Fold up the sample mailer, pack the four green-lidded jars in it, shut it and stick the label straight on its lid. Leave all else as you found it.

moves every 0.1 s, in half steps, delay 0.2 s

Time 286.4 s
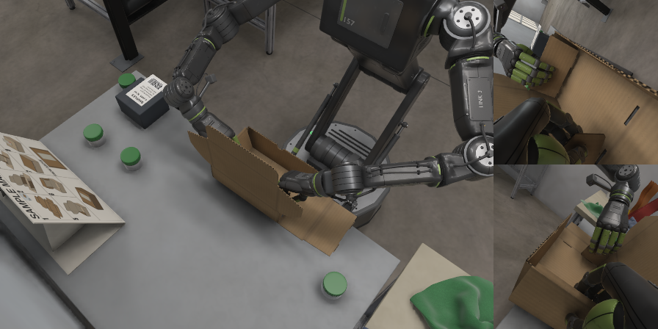C559 R479740410514598490577482438014t515542622i522571625m504572625r488571621l473571609e476701497 L520744372470592476567502426000t519455621i523442626m504447623r488450620l473447609e623692369

hold
R502500500502500504500 L502500504498502502500
R504502498505500510500 L503502506
R506504497507502509500 L503502506496500502500t500470482i496523489m501506497
R506504499507502509500 L503502506496500502500
R506506499507500509500 L503504506496500502500
R504506498509500511500 L503502506496500502500
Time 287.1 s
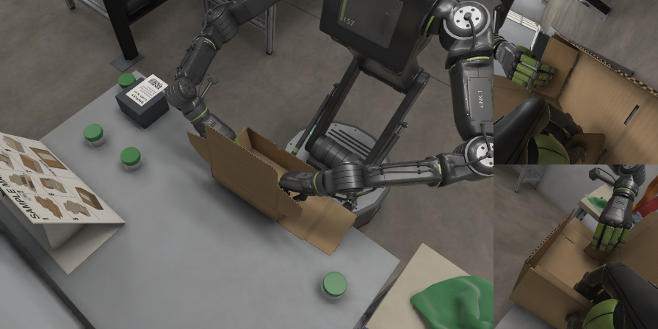C559 R479742410509599494577489437014t515542622i522570625m504571624r488571621l473570609e476700496 L520744372468591474567502426000t518455621i522442626m504446623r488450620l473447609e624692369

R506506497509500511500
R506506499509500511500 L502500502
R504510500509500511500t504531482i499484495m500495499r500495499
R504512500509500511500
hold
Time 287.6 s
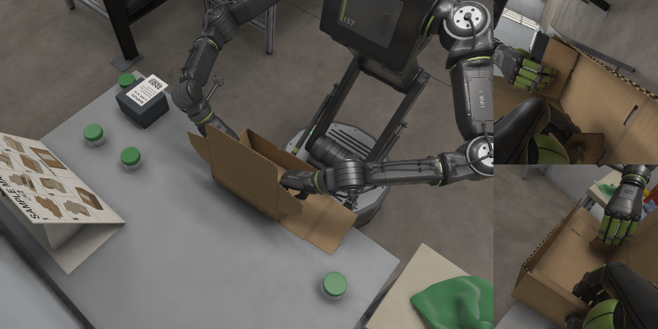C559 R479742410499600501578501437014t515540622i522569624m504570624r488569621l473570609e475698494 L520745372467590472567502426000t518454621i521442626m504446623r488450620l473447609e625692369

hold
hold
R502516502t502526487i499489498m500498500r501497500l500501500
R504520502502500500500t501519492i499494499m500501501r501498500
R504522500502500498500t500515494i499496500m500502501r500499500
R504526500502500498500t502513495m500501500r499500501
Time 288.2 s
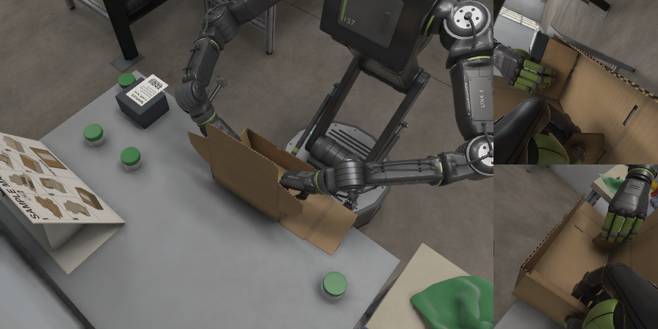C559 R479742409496600502578504437015t515539623i521569624m504570624r488569620l473571609e476698493 L520745372467590472567501426000t518454621i521442626m504446623r488450620l473447609e625692369

R504528500500500498500t501511496i500497500
R506528499t501509497i500497500 Lt500472483r500501500
R506526501502498498500t501509497i500497500m500501501
R506526501500498498500t500509497i500498500
R506522501500500498500
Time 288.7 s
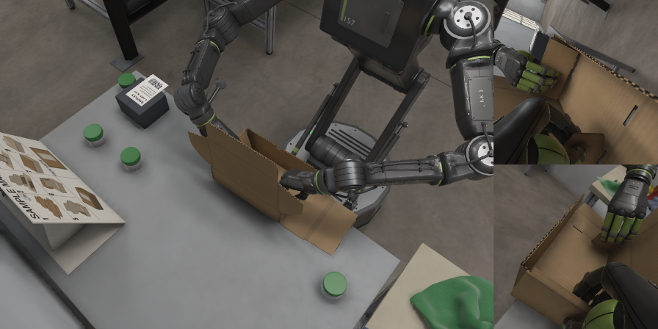C559 R479745409499600500578501438020t516536623i521571625m504572624r487570621l473571609e476699493 L520745372467590472567502426000t518454621i521442626m504446623r488450621l473447609e625692369

R506520503500500498500t500509497i500498499r500499500
hold
R504516504
Rt501509498i500499500
hold
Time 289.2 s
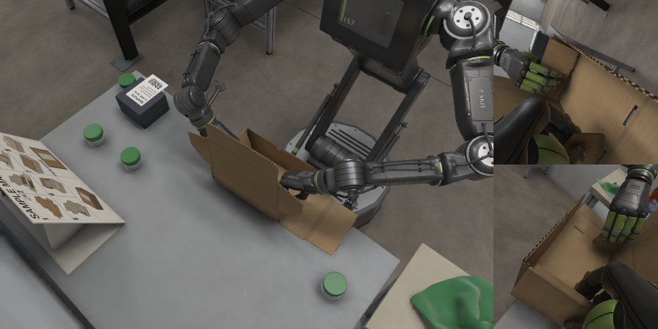C559 R480746408500600499579499438023t515535624i521572624m504573625r487570622l473571609e477700493 L520745372467590472567502426000t518454621i521442626m504446623r488450621l473447609e625692369

Rt502514496i500497500
Rt503526489i500489498m500496499r501498500l499499500
Rt506538480i499482496m500492498r501496499
Ri499482495r501495499
Ri499482495m500492498
Rt505534481i500482495r500495499
hold
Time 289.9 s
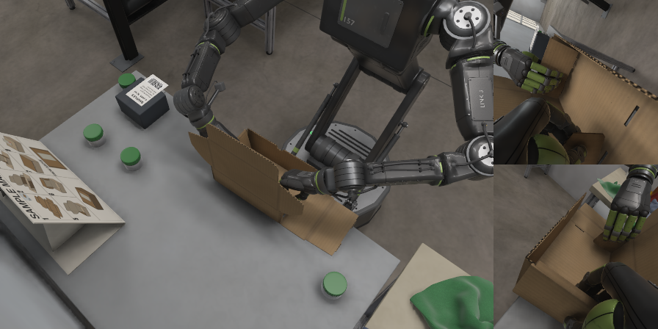C559 R479747409500600499579499438017t515539623i520570624m504571624r488570621l472571609e477700493 L520745372467590472567502426000t518454621i521442626m504446623r488450621l473447609e625692369

hold
R506508499
R506504499
R506502501
R506500501
R504498502
R504496500 Lt499472483m501506497r500501499
R504494500
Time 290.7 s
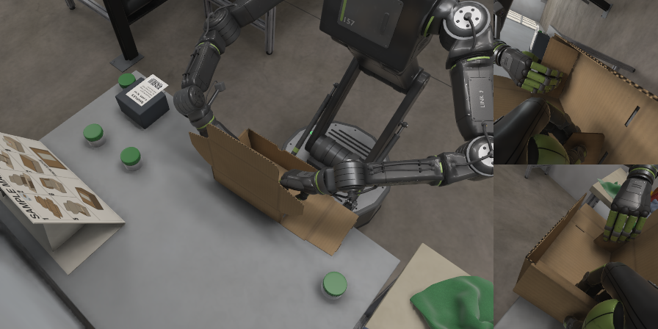C559 R480747409501600500579499438016t516539623i521570625m504571625r488570621l472571609e477700493 L520745372467590472567502426000t518454621i521442626m504446623r488451621l473447609e625692369

R502492500
R502492500500500500500
R502492500
hold
hold
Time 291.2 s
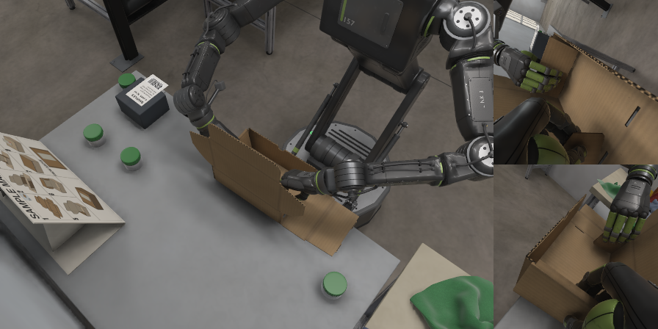C559 R480746409501600500579499438016t516540623i521570625m504571625r488570621l472571609e477700493 L520745372467590472567502426000t518454621i521441626m505446623r488451620l473447609e625692369

R502496502
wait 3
R500496500498500496500
R500496502495500492500
R500496502493500493500t505532482i499480494m501492497r500494499
R500496502493502493500
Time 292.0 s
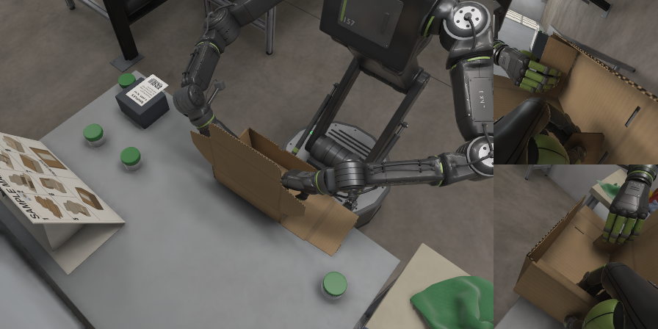C559 R480745409503600499579497439016t516540622i521570625m504571625r488570621l472571609e477700494 L520745372467590472567502426000t518454621i521441626m505446623r488451620l473447609e625692369

R500496502493502493500 Lt498472483i498524488m500505498r500501500
R500498500493500491500
R500496500493500491500
R502496500493502491500t505531483r501492498 Li497523489
R500494500493502491500
